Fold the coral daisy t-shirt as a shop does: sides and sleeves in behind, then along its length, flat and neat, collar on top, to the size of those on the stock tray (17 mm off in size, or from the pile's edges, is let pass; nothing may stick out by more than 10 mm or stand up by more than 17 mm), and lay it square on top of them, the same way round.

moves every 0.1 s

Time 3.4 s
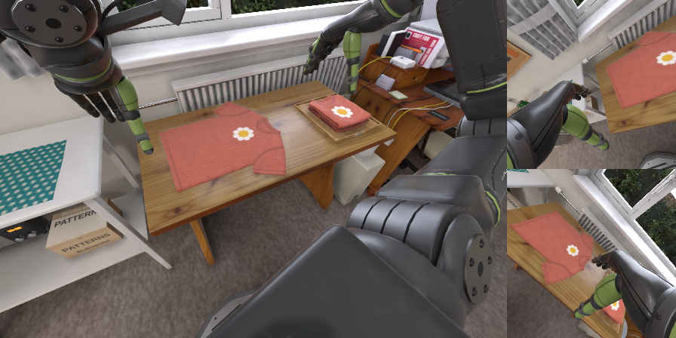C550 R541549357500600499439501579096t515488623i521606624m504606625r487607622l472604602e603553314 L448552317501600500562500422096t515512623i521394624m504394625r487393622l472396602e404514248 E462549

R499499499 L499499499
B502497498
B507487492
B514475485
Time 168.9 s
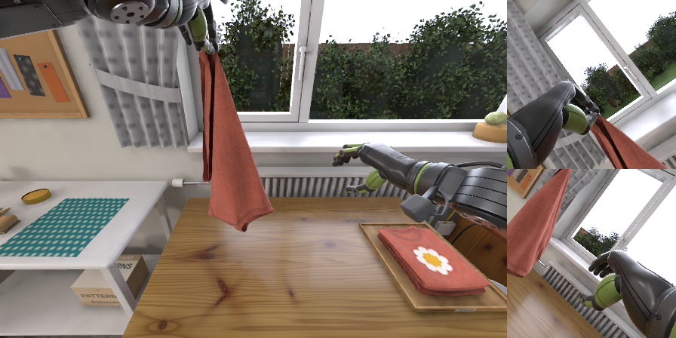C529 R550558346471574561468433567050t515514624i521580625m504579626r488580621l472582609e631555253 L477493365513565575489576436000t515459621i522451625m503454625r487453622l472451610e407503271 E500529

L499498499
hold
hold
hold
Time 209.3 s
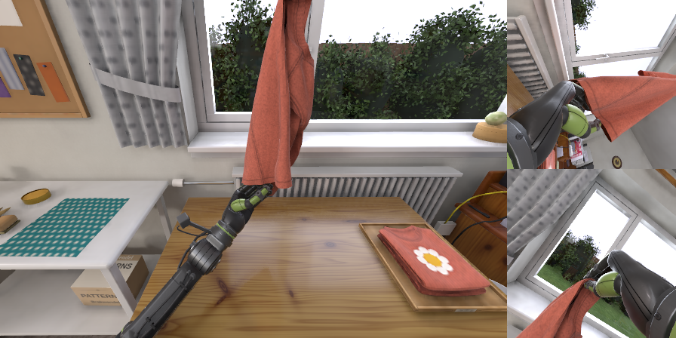C529 R514472362486564575488423563000t515541625i522552626m504549626r488547622l472549609e580504282 L506570352579438501501500400027t515474624i521432625m504432625r488432622l473430609e427625271 E500529

hold
hold
hold
hold
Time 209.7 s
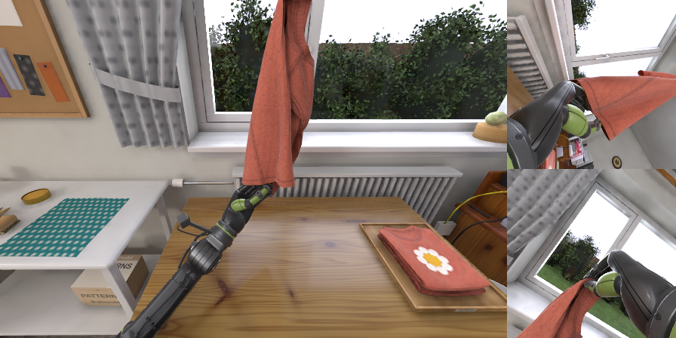C529 R514472362486564575488423563000t515541625i522552626m504549626r488547622l472549609e580504282 L506570352579438501501500400027t515474624i521432625m504432625r488432622l473430609e427625271 E500529

hold
hold
hold
hold
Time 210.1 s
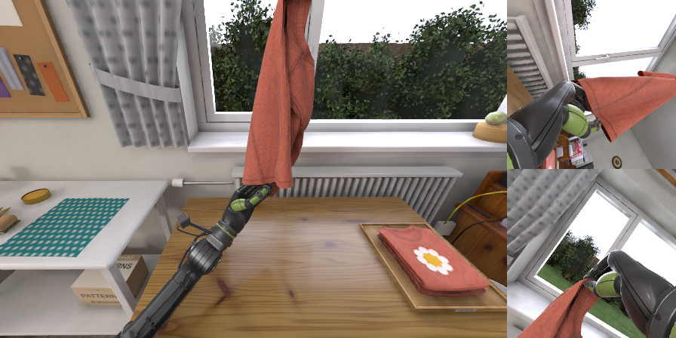C529 R514472362486564575488423563000t515541625i522552626m504549626r488547622l472549609e580504282 L506570352579438501501500400027t515474624i521432625m504432625r488432622l473430609e427625271 E500529

hold
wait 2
R501501499 L499499499
R503503499
R504505499 L498499499
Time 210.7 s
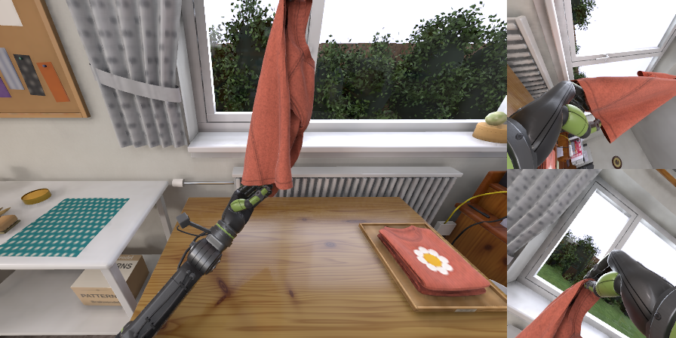C529 R514473362486564575489423563000t515541625i522552626m504549626r488547622l472549609e581505282 L506570352579438501501500400027t515474624i521432625m504432625r488432622l473430609e427625271 E500529

R504505498e507501497
R504504498 L498499500
R503503498
hold
